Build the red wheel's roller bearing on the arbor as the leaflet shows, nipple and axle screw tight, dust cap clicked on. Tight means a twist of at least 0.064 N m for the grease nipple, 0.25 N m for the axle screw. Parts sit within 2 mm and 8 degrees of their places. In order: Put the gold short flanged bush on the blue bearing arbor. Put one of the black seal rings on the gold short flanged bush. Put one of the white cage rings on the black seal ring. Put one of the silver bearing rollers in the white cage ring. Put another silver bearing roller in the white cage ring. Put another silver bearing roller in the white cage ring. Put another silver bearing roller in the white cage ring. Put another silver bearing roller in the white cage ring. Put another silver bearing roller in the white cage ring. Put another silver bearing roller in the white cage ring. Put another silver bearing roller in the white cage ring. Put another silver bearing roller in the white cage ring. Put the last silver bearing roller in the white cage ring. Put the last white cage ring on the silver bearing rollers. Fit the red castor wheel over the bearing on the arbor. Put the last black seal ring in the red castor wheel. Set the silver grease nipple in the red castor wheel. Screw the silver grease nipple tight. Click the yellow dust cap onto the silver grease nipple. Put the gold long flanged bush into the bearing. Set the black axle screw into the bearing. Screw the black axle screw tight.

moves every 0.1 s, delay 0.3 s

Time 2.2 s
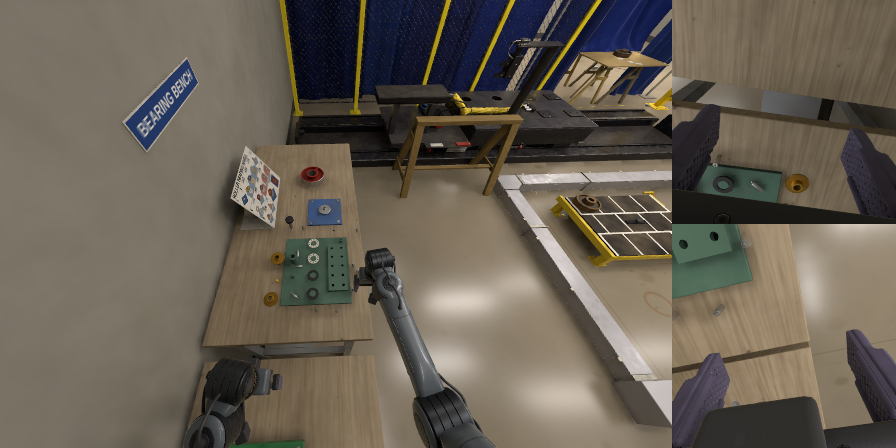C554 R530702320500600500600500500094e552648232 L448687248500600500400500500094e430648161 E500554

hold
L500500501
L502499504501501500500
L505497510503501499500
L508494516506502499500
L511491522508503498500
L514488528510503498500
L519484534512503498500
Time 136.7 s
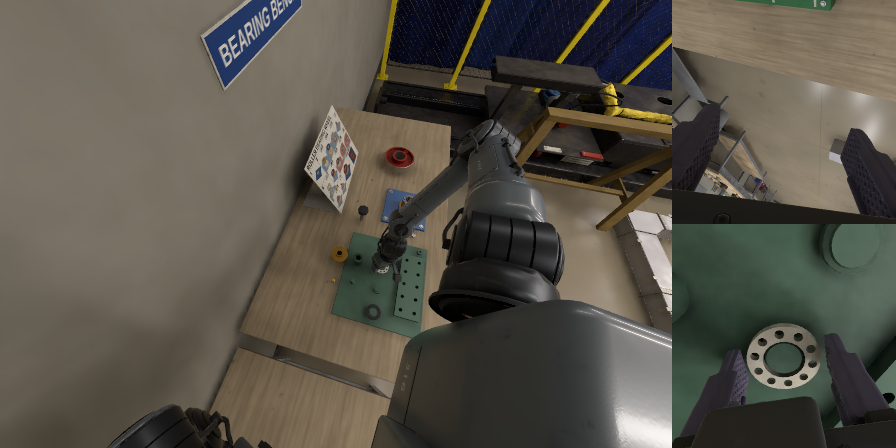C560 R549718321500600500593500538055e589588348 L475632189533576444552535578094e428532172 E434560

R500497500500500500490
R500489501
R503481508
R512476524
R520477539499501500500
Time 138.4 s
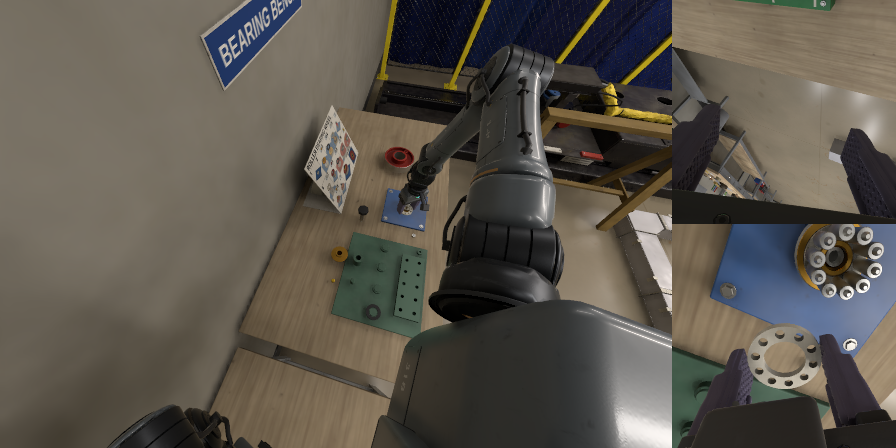C560 R580697383500600500594500534055e582557353 L475632189533576444552535578094e428532172 E434560

R505508510
R501502503
hold
R500500500500501500500
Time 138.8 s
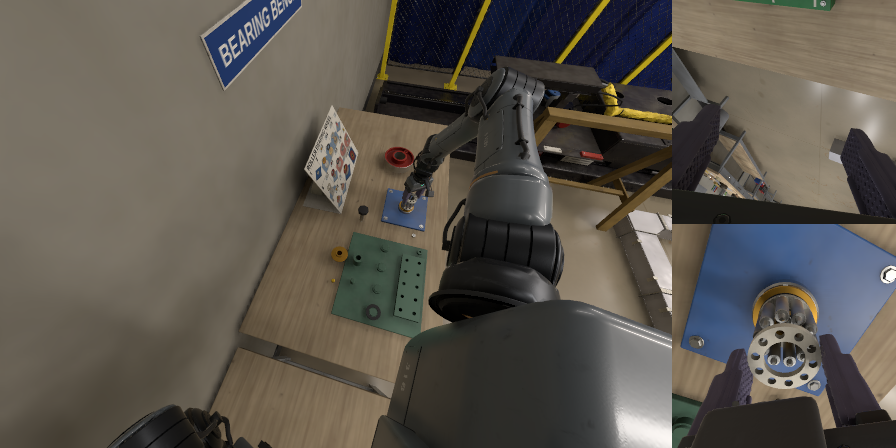C560 R585700394500600500594500533055e585565353 L475632189533576444552535578094e428532172 E434560

hold
hold
R500502500
R499504501
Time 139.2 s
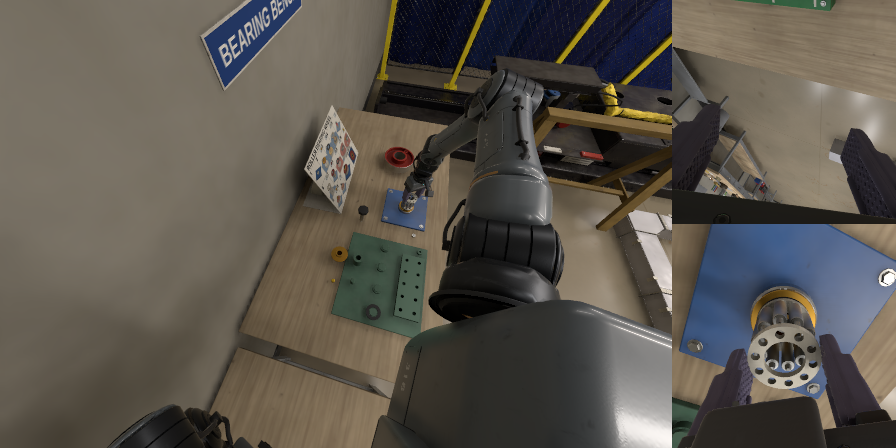C560 R585700395500600500595500533055e585565353 L475632189533576444552535578094e428532172 E434560

R499505501
R500505500
R500506499
R500507500
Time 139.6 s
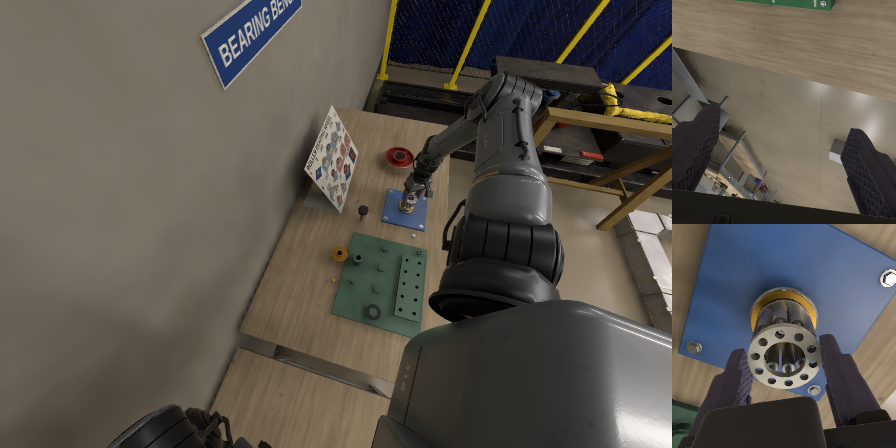C560 R585702395500600500594500533055e585567353 L475632189533576444552535578094e428532172 E434560

hold
hold
hold
hold
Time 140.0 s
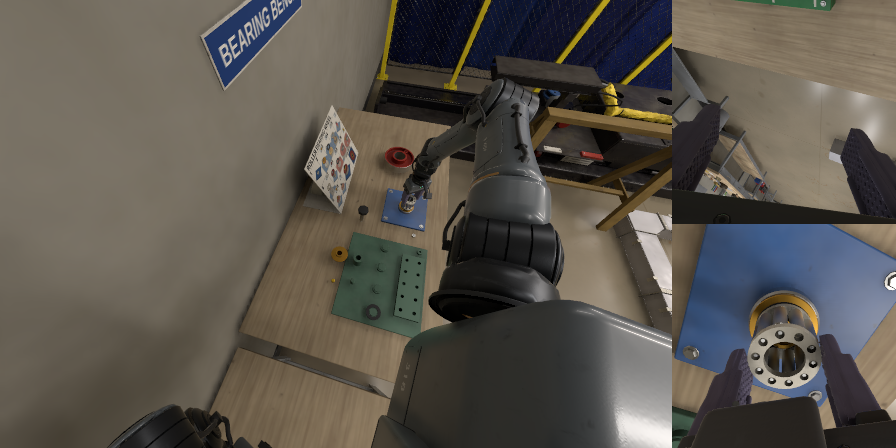C560 R585704395500600500595500533055e586570352 L475632189533576444552535578094e428532172 E434560

R500500500499500500539
hold
hold
hold
hold
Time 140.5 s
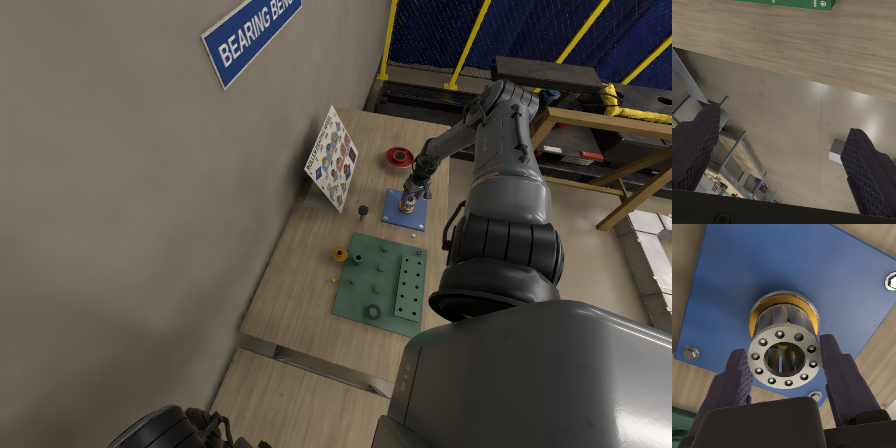C560 R585704395500600500594500533055e586570352 L475632189533576444552535578094e428532172 E434560

R500500500
hold
hold
R500495500501498500500
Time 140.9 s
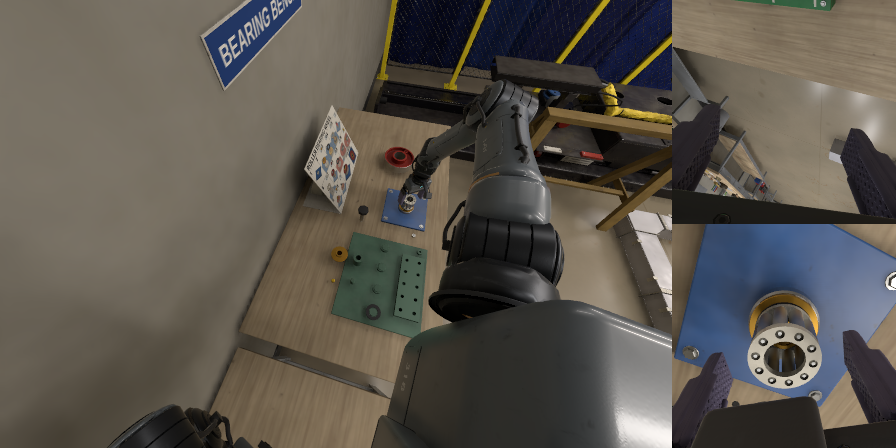C560 R585704395500600499594500533094e586570352 L475632189533576444552535578094e428532172 E434560

R500485501502495500500
R500476508504488499500
R500472517506477498500e488473503
R501471525508471497500e485475503
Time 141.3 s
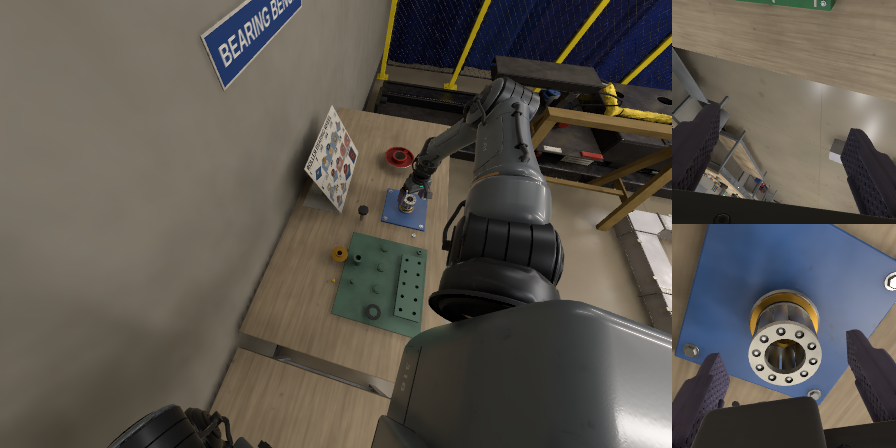C560 R581700401500600501593500536094e581565359 L472630194534576444551535579094e425531177 E434560

R501471530509469496500
R500470532508469494500
R501470534508469493500
R501470536508469492500
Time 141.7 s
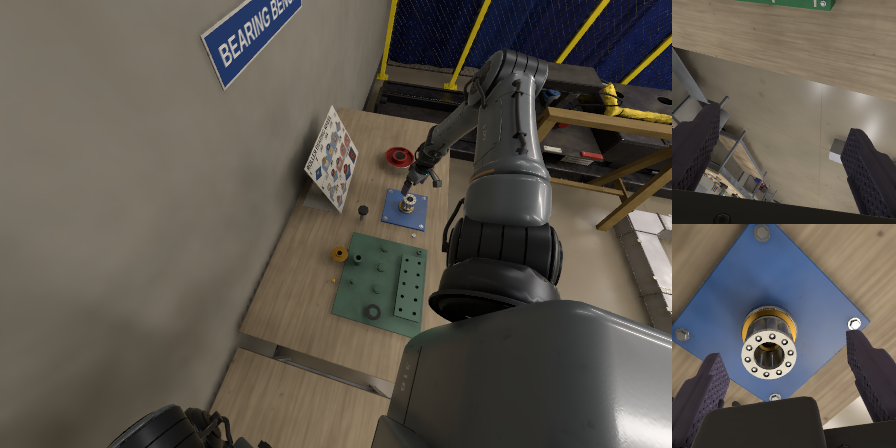C560 R586687407502599515567488573094e579555354 L475632189533576444552535578094e428532172 E434560

R502471536508470491500
R501471537508470490500e484490501
R501471537508470489500e482493502
R501472537508470488500e485496502
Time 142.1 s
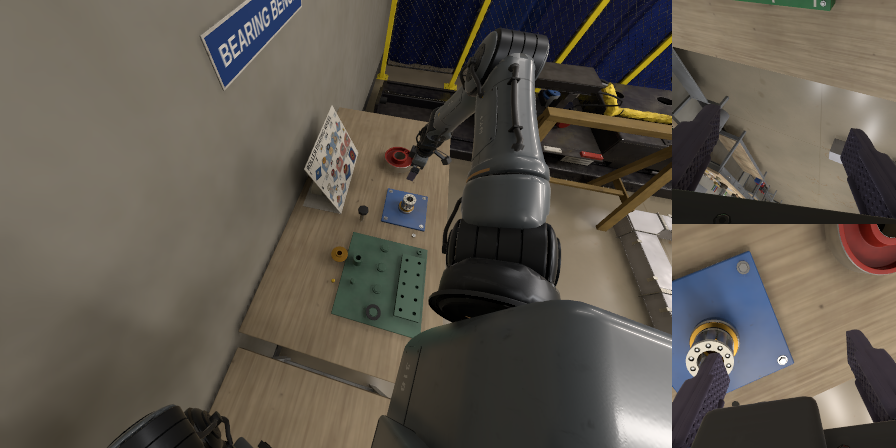C560 R586675421504596526530474592094e574548354 L475632189533576444552535578094e428532172 E434560

R501472537508471487500e486498502
R501473537507472486500e486501502
R500473537507472485500e487504503
R501474536507473484500e488506503
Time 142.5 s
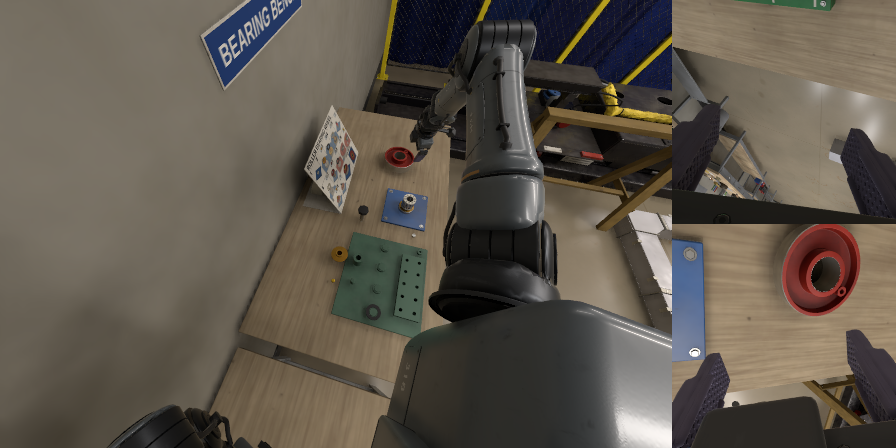C560 R587661439507591542475461589094e567546355 L475632189533576444552535578094e428532172 E434560

R501475536507473483500e493507502
R501477535507473482500e501508502
R501478534507474481500e507508501
R501479533507475480500e509510502
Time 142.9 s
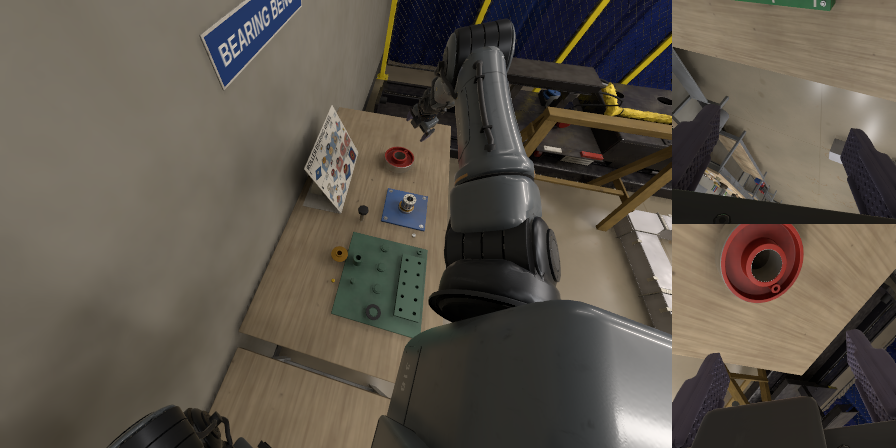C560 R587649455508584554432466565094e562549356 L475632189533576444552535578094e428532172 E434560

R501482531507476479500e507512501
R501487525506478480500e505513502
R501495517505482482500e504512502
R500498510504487488500e503508502
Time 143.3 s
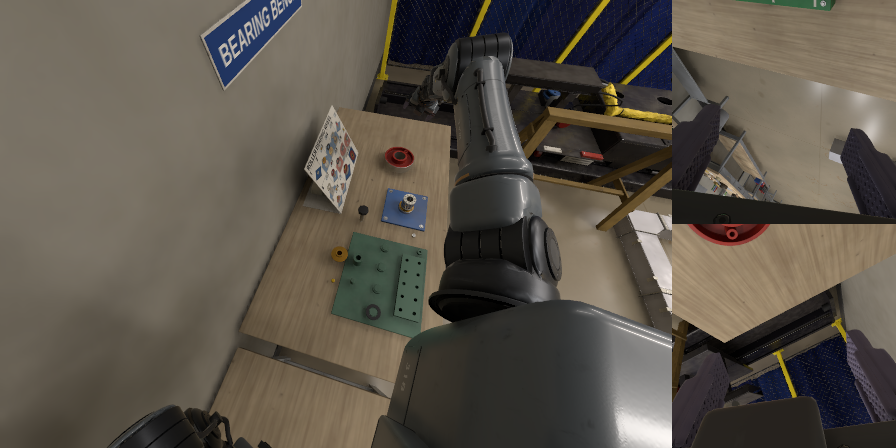C560 R587642468510576564408483535094e565553357 L475632189533576444552535578094e428532172 E434560

R501500504502494495500e501503499
R500500501e500500499
hold
hold
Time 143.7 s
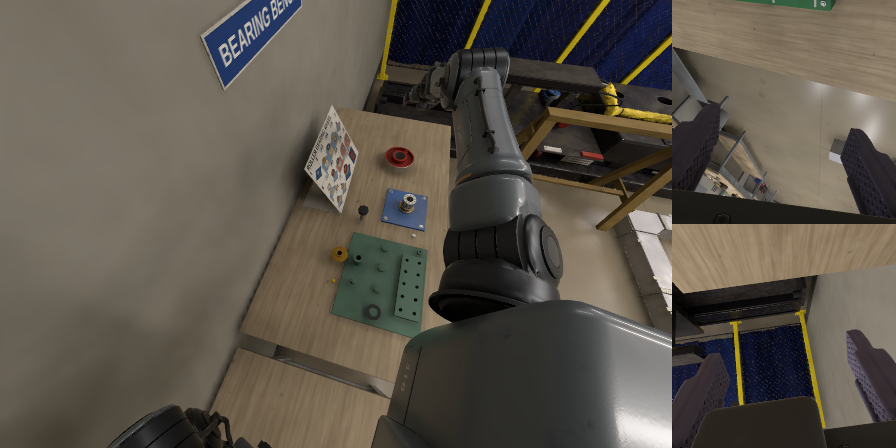C560 R583639479510571570401500515094e563556363 L472630194534576444551535579094e425531177 E434560

R500501500 L500501500
R500504500e500504500 L500504500e500504500
R500509500e500509500 L500509500e500509500
R500514500e500514500 L500514500e500514500
R500518500e500518500 L500517500e500518500
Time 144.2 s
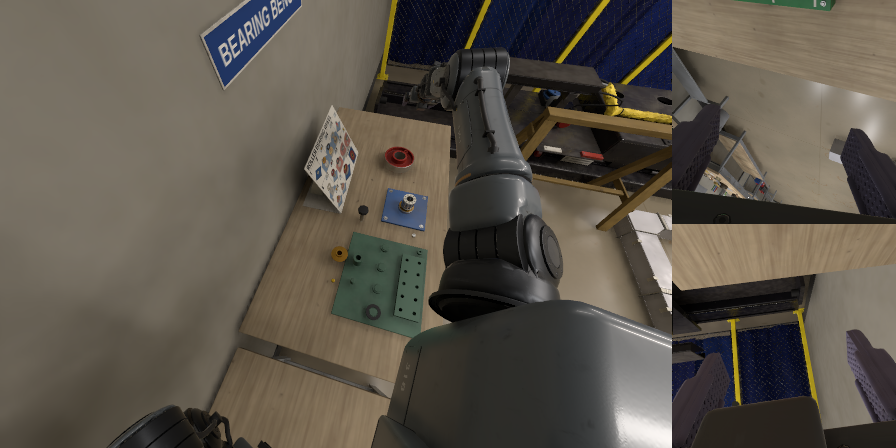C560 R587640473511571570401500515094e566557357 L475632189533576444552535578094e428533172 E434560

R500521500e500521500 L500521500e500521500
R500525500e501524500 L500525500e499524501
R501526500e501525500 L500526500e499525502
R501524500e500523500 L500524500e499523501
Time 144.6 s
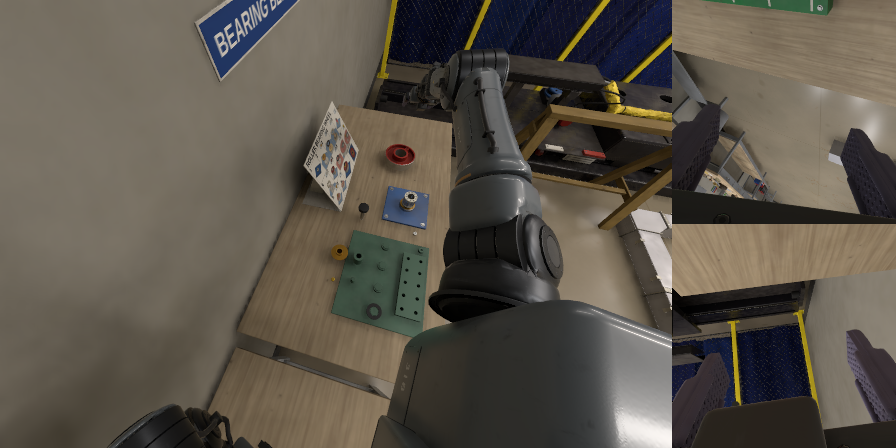C560 R584644477510571570401500515094e563562361 L473635193534576444551535579094e425537176 E434560

R500521500e500521500 L500521500e500521500
R500520500e500521500 L500520500e500520500
R500519500e500520500 L500519500e500519499
R500520500e500520500 L500520500e500520500
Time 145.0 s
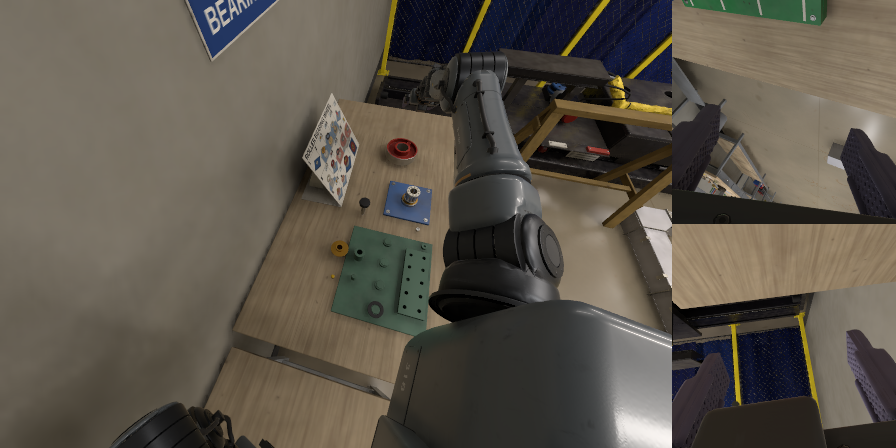C560 R587647476511571570401500516094e565563361 L472639193533576444552535578094e424539177 E434560

R500520500e500520500 L500519500e500519500
R500519500e500519500 L500518500e500518500
R500518500e500518500 L500518500e500518500
R500518500e500518500 L500519500e500519500
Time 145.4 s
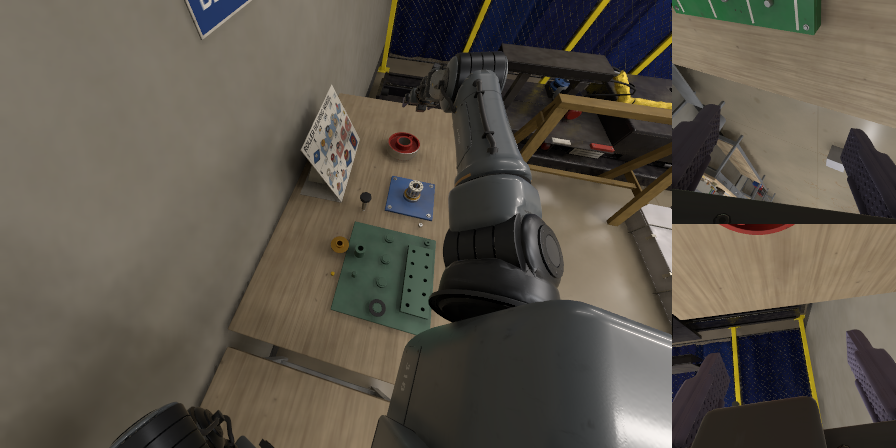C560 R583647473511571570401500516094e561563357 L468638190533576444552535578094e420538174 E434560

R500518500e500519500 L500519500e500519499
R500519500e500520500 L500519500e500520499
R500521500e500521500 L500520500e500520500
R500521500e500521500 L500521500e500520501
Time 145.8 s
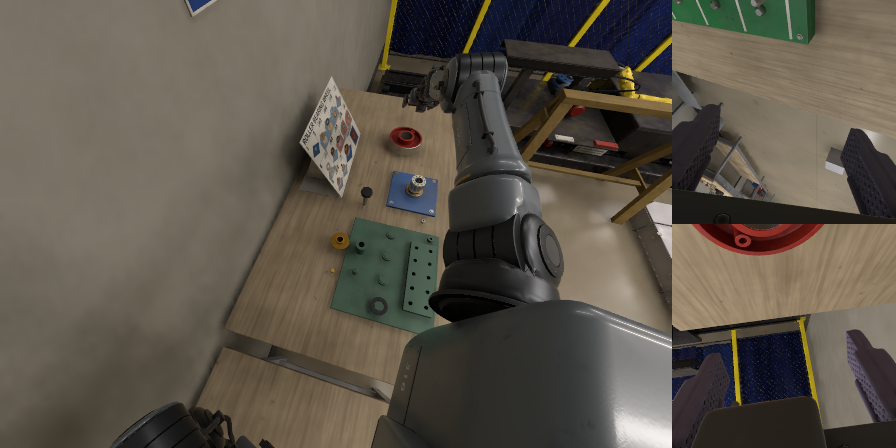C560 R581644479510571570401500515094e562561363 L472635194534576445551535579094e424536178 E434560

R500520500e500520500 L500521500e500520500
R500520500e500520500 L500520500e500520499
R500520500e500520500 L500520500e500520499
R500521500e500521500 L500521500e500521500
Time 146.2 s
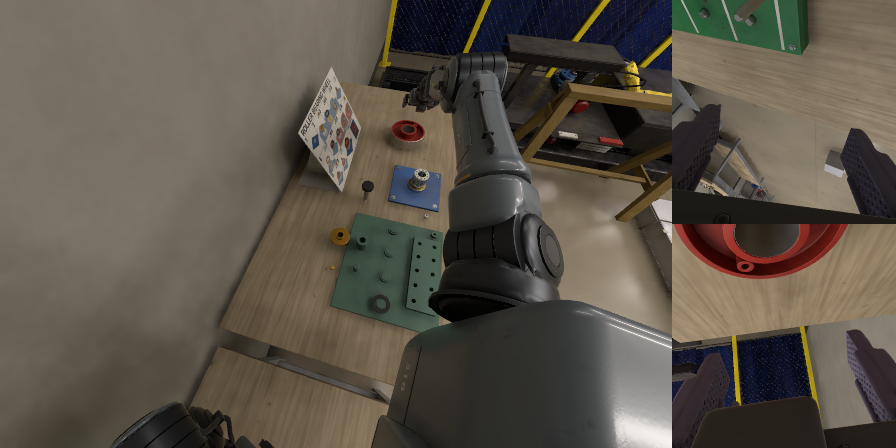C560 R584650475511571570401500515094e563567359 L472642190533576444552535578094e424542174 E434560

R500521500e500521500 L500521500e500521500
R500520500e500521500 L500520500e500520500
R500519500e500520500 L500519500e500519499
R500516500e499517500 L500516500e501517498
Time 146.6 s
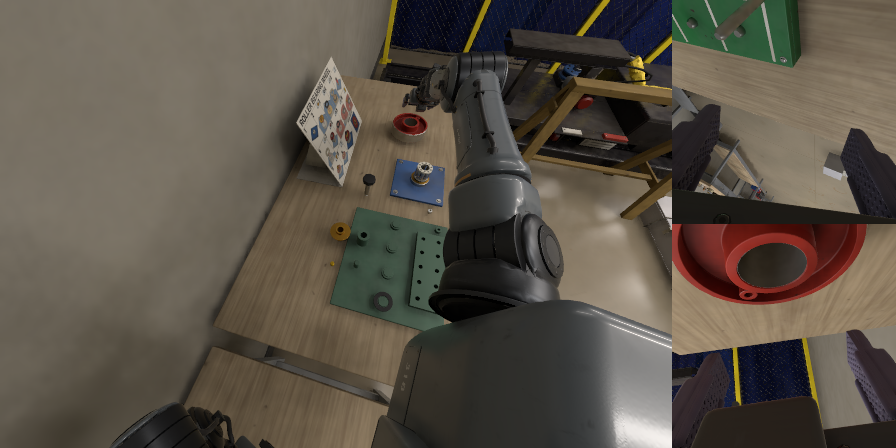C560 R584648478511571570401500515094e563564362 L472639194533576444552535578094e424539178 E434560

R500512500e499513500 L500512500e501513497
R499507500e500508500 L500507500e501508499
R499503500 L500503500
hold
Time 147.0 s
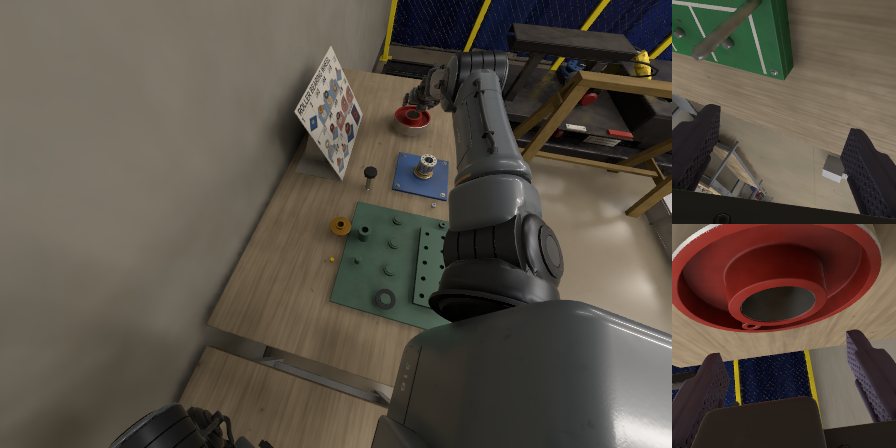C560 R584645478510571570401500515094e564561362 L473636193534576444551535579094e426536177 E434560

hold
hold
R499508501
R499516502499499499500e507517501
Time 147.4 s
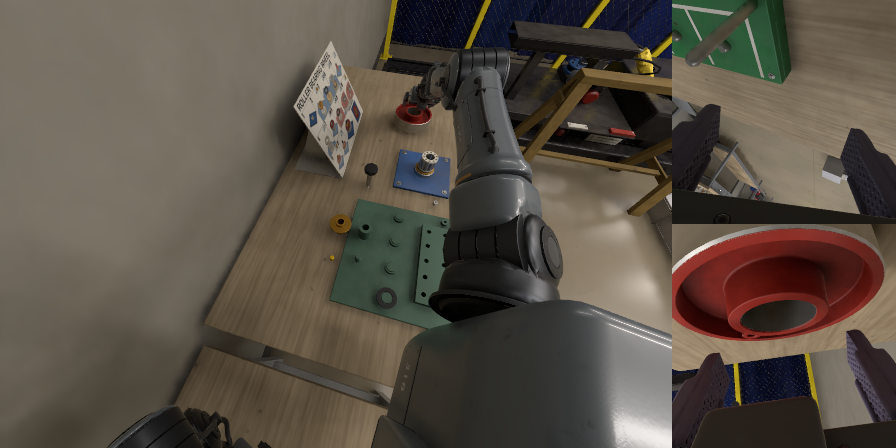C560 R583639482510571570401500515094e563556366 L473631197534576445551535579094e426531180 E434560

R500519501e509518499
R500517500e508516500
R499514500e506513500
R500510500e507509499
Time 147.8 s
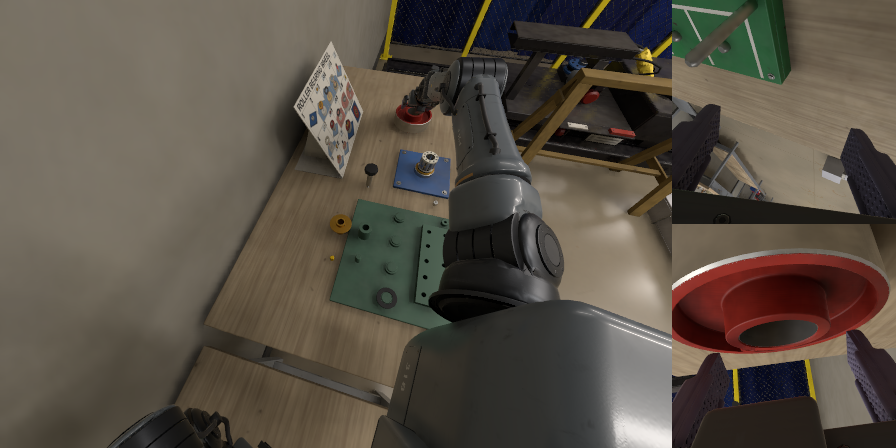C560 R582645482510571569401501514094e565562366 L473631197534576445551535579094e426531180 E434560

R501505500e504505499
R501502500
hold
hold
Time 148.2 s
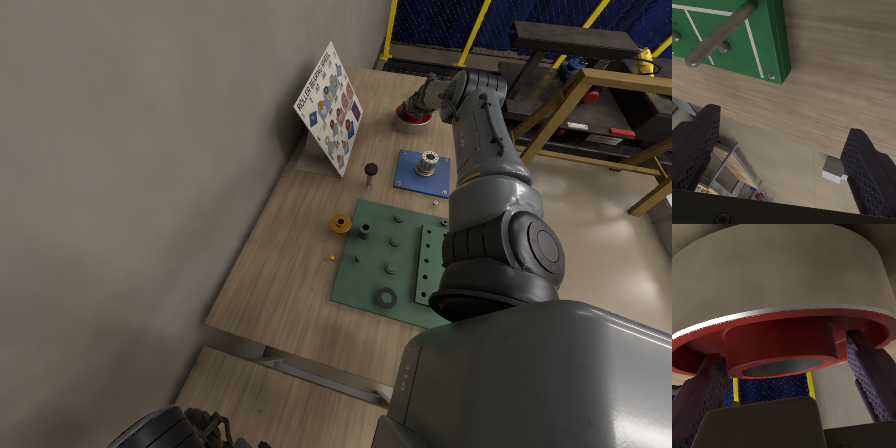C561 R584652472511571570401501514094e568569355 L472634187534576444551535579094e425534170 E434560

R500500500500499500460
R500500500500500500460
R500500500500500500460
hold
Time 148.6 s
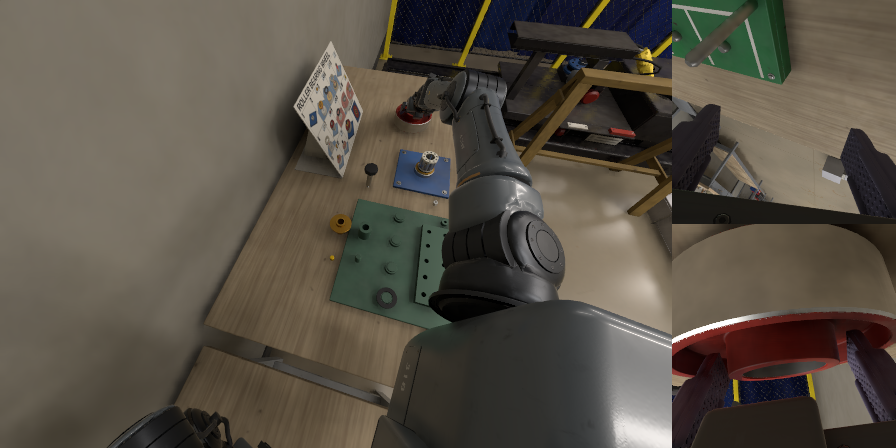C560 R582649482510571570401501513094e568566366 L473631197534576445551535579094e426531180 E434560

hold
R500501500500500500460
R500501500500500500490
R500501500500500500490
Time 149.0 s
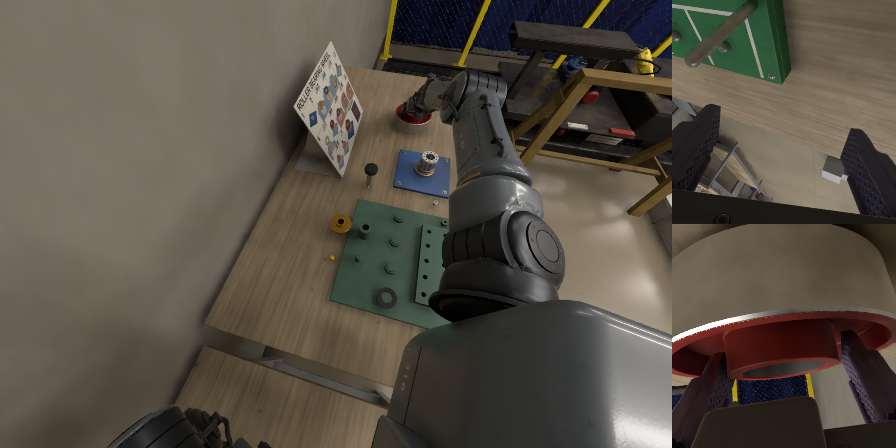C560 R582649482510571570401501513077e568566366 L473631197534576445551535579094e426531180 E434560

R501500499500501500490
R505497495500504500500
R511495489500507500500
R518493485500510500500
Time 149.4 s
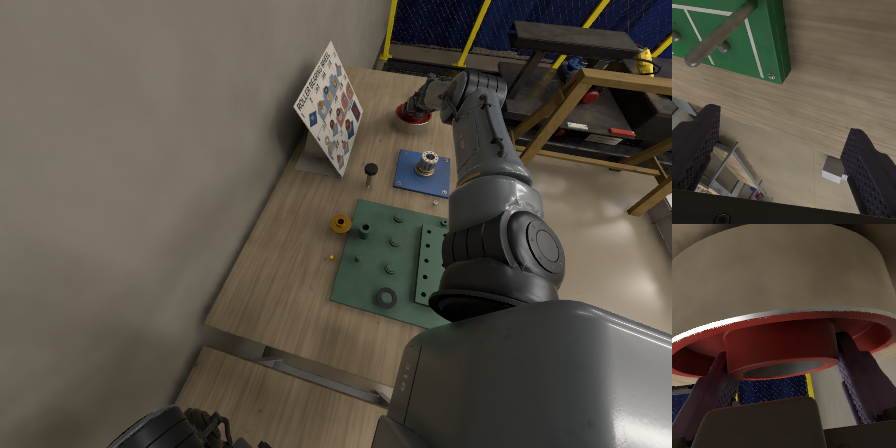C560 R582649482510571570401501514077e568566366 L473631197534576445551535579094e426531180 E434560

R523492483500512499500
R525492483501513500500
R525492484501513499500
R524492484501513499500
